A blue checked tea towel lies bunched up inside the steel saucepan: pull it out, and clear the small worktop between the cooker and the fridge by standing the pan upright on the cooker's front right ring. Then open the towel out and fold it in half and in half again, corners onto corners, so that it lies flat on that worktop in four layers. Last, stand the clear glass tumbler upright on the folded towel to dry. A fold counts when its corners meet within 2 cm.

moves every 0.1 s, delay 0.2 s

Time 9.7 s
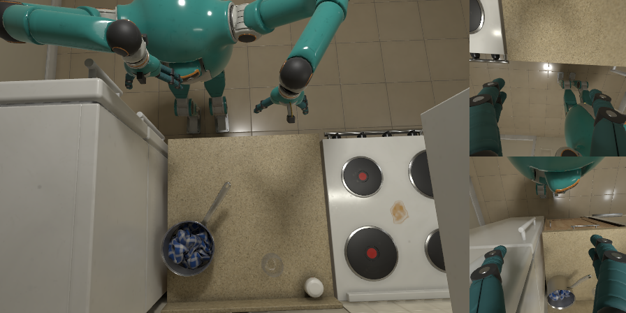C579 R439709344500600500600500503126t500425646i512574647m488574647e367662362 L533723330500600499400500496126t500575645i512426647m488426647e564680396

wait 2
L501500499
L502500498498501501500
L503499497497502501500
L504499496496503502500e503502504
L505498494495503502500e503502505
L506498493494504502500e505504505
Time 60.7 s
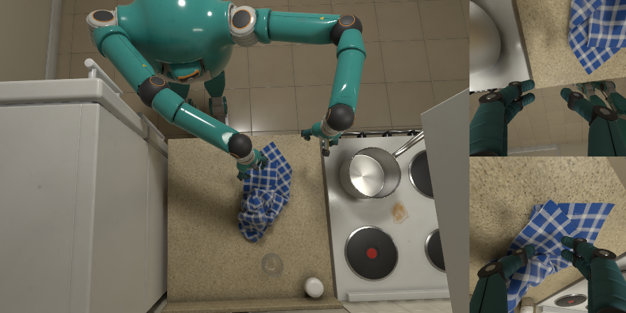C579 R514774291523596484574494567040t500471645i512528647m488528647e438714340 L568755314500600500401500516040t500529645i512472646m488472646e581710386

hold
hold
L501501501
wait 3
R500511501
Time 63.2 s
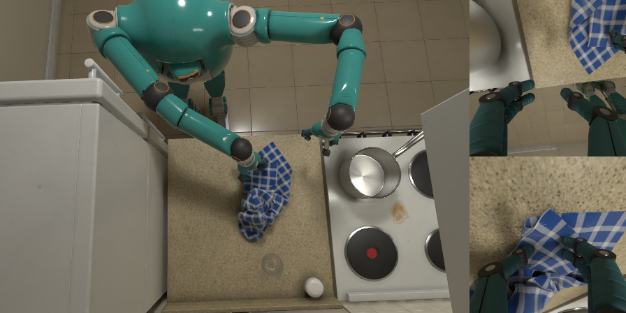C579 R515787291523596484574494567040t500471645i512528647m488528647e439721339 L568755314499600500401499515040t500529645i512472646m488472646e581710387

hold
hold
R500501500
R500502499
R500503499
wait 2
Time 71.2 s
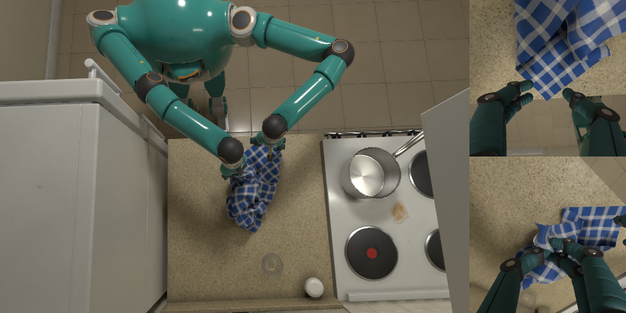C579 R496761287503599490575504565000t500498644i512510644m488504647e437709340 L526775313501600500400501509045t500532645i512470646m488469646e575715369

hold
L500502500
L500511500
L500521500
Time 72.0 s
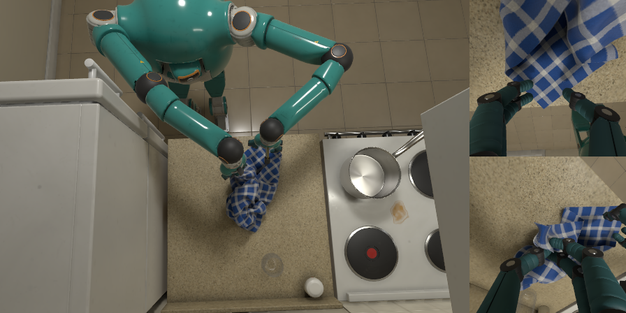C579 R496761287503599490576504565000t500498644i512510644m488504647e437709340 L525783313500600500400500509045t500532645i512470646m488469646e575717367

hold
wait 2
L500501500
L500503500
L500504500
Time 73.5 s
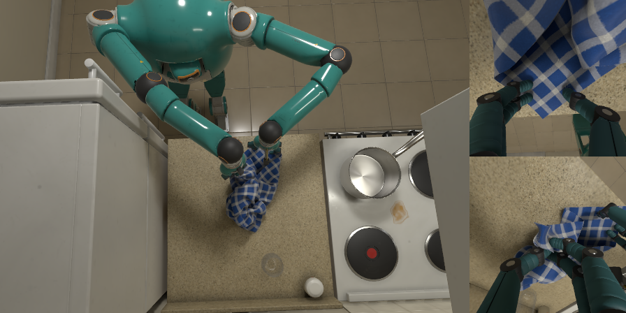C579 R496761288503599490576504565000t500498644i512510644m488504647e437709340 L525788313501600500400501509045t500532645i512470646m488469646e575719367

Lt500496500i500504500m500505500
hold
L500503501t500496500i500504500
Lt500496500i500504500m500504500
Lt500496500i500504500m500504500
Lt500496500i500504500m500504500
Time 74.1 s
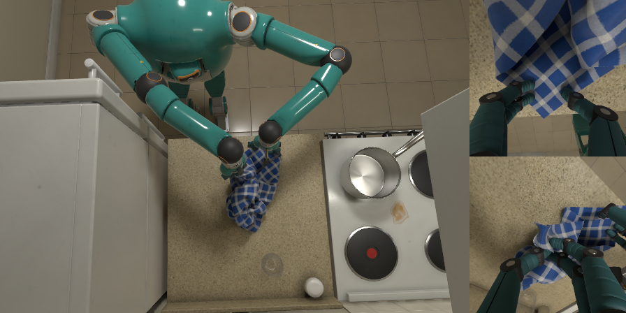C579 R496761288503599490575504565000t500498644i512510644m488504647e437709340 L525788313500600500400500509039t500529645i512473646m488473646e575719367

Lt500496500i500504500m500504500
L500504500t500496500i500504500m500504500
Lt500496500i500504500
L501503500501499500500t500496501i500504501m500504501
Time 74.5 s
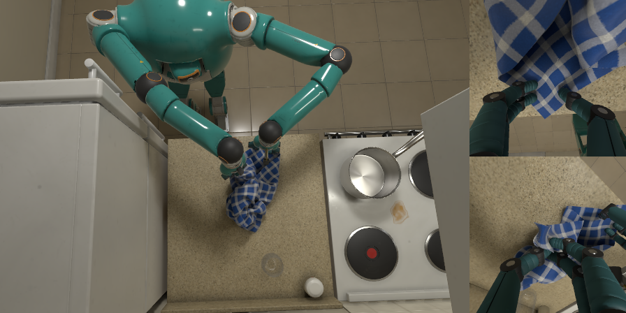C579 R496761288503599490576505565000t500498644i512510644m488504647e437709340 L525788313500600500400500509030t500524645i512478646m488477646e575719367

Lt500496501i500504501
L501504501t500496500i500504500m500504500
Lt500495500i500505500m500505500
Lt500495500i500505500m500505500
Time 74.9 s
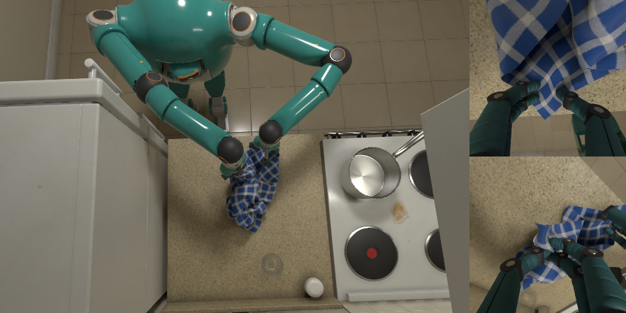C579 R496761288503599490576504565000t500498644i512510644m488504647e437709340 L525788313500600500400500508023t500521646i512481647m488480647e575719367

Lt500495500i500505500m500504500
L501503500t500495500i500505500m500505500
Lt500495500i500505500
Lt500495500i500505500m500504500
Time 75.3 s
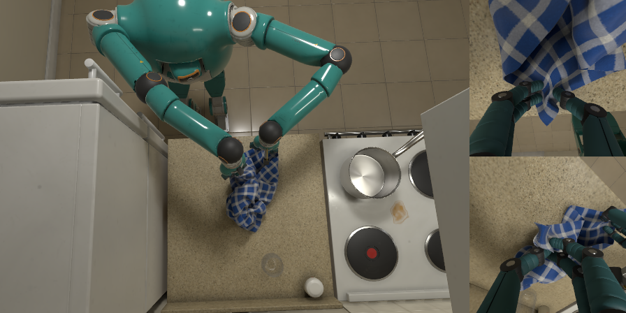C579 R496761288503599490576504565000t500498644i512510644m488504647e437709340 L525788313500600500400500508013t500516645i512487647m488485646e575719367

L500504501t500495500i500505500m500504500
Lt500495500i500505500m500504500
Lt500496500i500505500m500504500
Lt500496500i500505500m500504500
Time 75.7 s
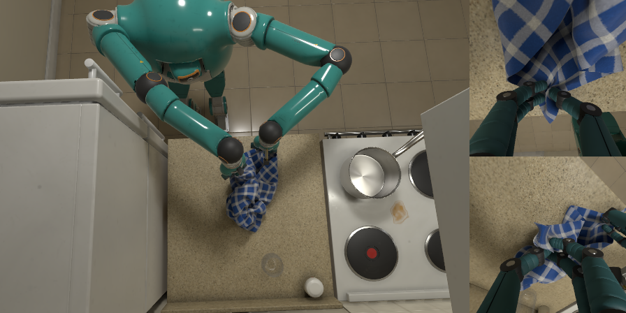C579 R496761288503599490576505565000t500498644i512510644m488504647e437709340 L525788313500600500400500508001t500510645i512492647m488490646e575719367

Lt500496500i500505500m500504500
Lt500501500i500505500m500505500
Lt500501500m500505500
L501504501m500506500
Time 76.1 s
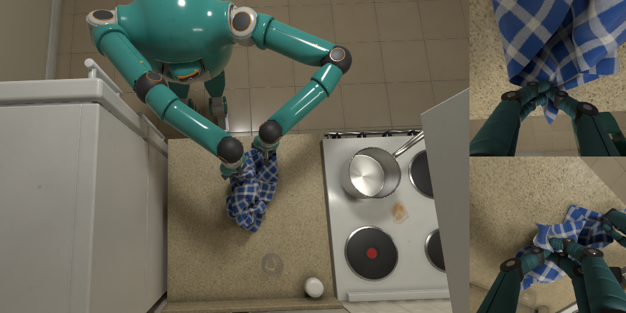C579 R496761288503599490576505565000t500498644i512510644m488504647e437709340 L525788313500600500400500508000t500507646i512496647m488493647e575719367

L500503501i500502499m500501499
Lt500488495i500509496m500509496
Lt500478488i500517491m500517491
Lt500471482i500523486m500523487
Li500519488
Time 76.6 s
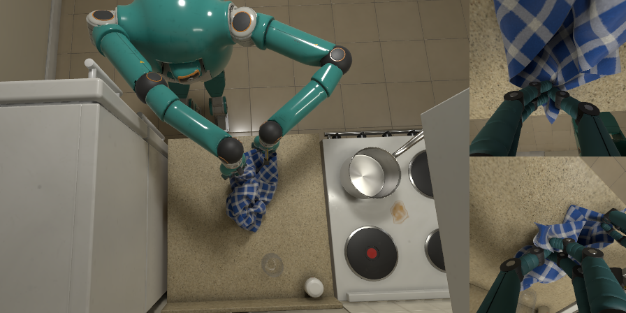C579 R496761288503599490576504565000t500498644i512510644m488504647e437709340 L525788313500600500400500508000t500508646i512499647m488495647e575719367

L500503500
hold
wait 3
L503493500
L506483499
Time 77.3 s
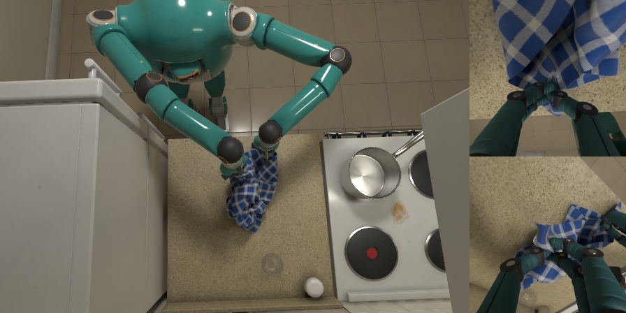C579 R496761288503599490576505565000t500498644i512510644m488504647e437709340 L525788313500600500400500508000t500505645i512505644m488495646e575719367

L509474498
L511470498500501500500t500476484
L517468495500507500500
L524469493500512500500
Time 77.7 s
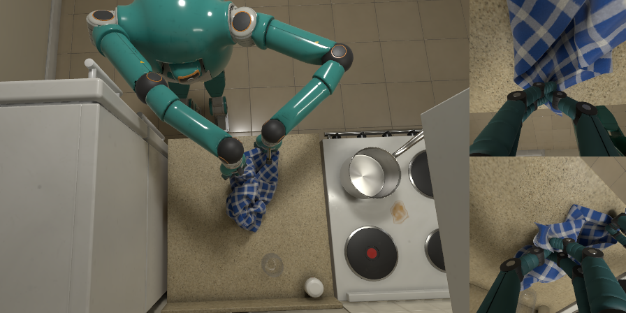C579 R496761288503599490575505565000t500498644i512510644m488504647e437709340 L527781312500600500400500508000t500503643i512505644m488495647e576717368

L527471493500514500500
L526473493500513500500
L521479494500510499500
L514486496500507499500
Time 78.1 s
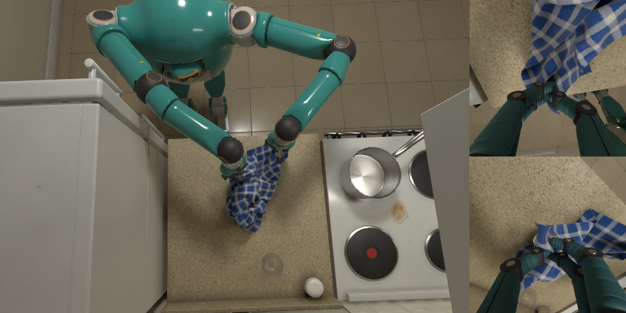C579 R496761288503599490576505565000t500498644i512510644m488504647e437709340 L536768310500600500403500523000t500503643i512506644m488495647e577714373

L507494498500504500500
Lt500478485
hold
hold
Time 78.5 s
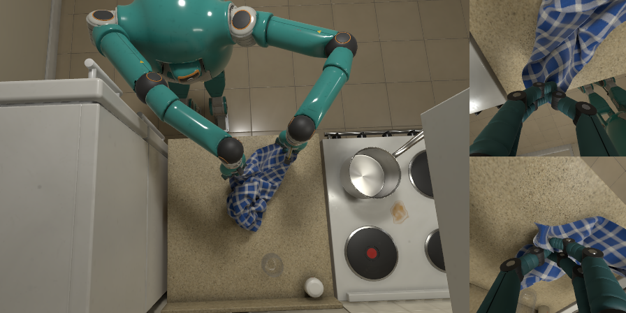C579 R496761287503599490576504565000t500498644i512510644m488504647e437709340 L543761308500600500406500534000t500502643i512506643m488495647e577712374

hold
hold
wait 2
Lt500479486
hold
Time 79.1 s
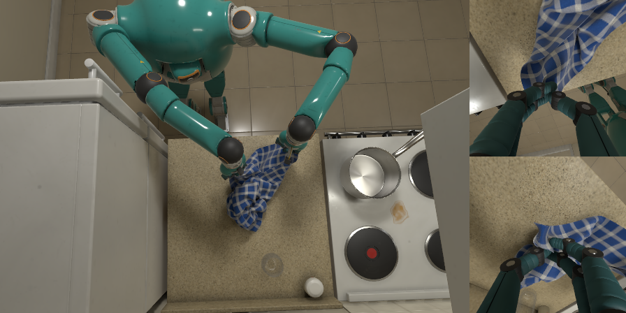C579 R496761288503599490576505565000t500498644i512510644m488504647e437709340 L543761308500600500406500534000t500501642i512506643m488496647e577712374

hold
hold
hold
hold
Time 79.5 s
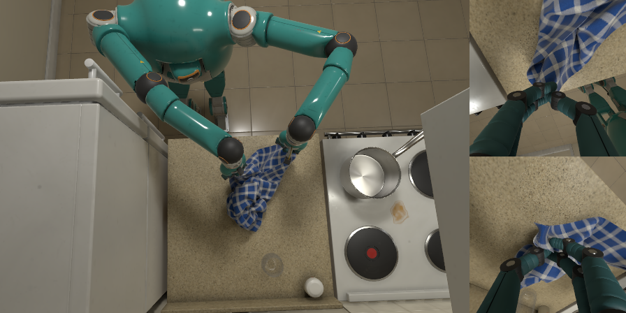C579 R496761288503599490575505565000t500498644i512510644m488504647e437709340 L543761308500600500406500534000t500501642i512506643m488496647e577712374

hold
hold
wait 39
R499490504496500504500 L503490499498502499500
R498479508492499508500 L507479498496503499500e500490507
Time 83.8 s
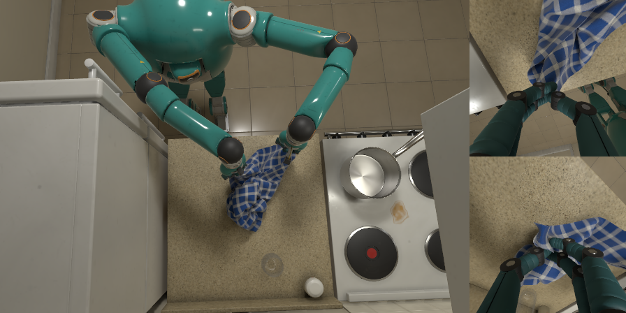C579 R496761288503599490576504565000t500498644i512510644m488504647e437709340 L543761308500600500406500534000t500501642i512506643m488495647e577712374

R498471511489499511500 L510471498494504499500e501489510
R498468512488500513500 L511468498493505499500
R497469513488500513500 L512468497493505499500
R497466512487500513500 L512466496493505499500
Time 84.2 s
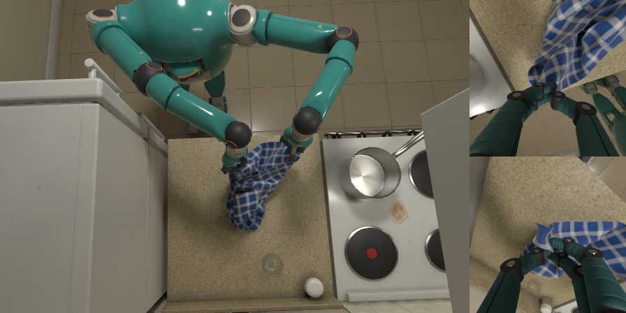C579 R495751291490597477573523564000t500498644i512510644m488504647e438702344 L546751307501600493408504539000t500501642i512506643m488495647e578709376

R496467512487500514500 L512466497493505498500
R497468513487500514500 L512467498493506498500
R497467513487500514500 L512467498493506499500
R497467512487500513500 L512467497493505499500
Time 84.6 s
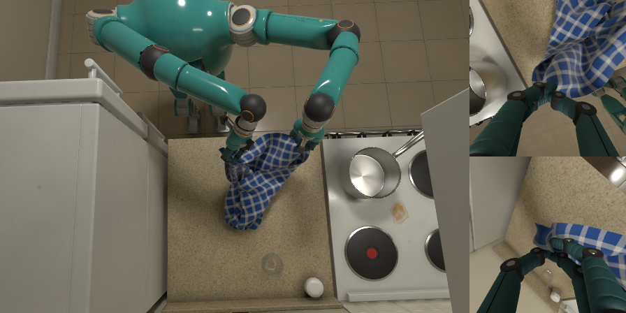C579 R493737296471587459566549557000t500499644i512510644m488504647e444696354 L552736305502598482411510545000t500501642i512506643m488495647e578707379

R497468512487500513500 L511466499493505498500
R497467512488499512500 L509465501492505498500
R497462513494497501500 L508462505489503498500
R495456514501495489500 L507457509486502497500
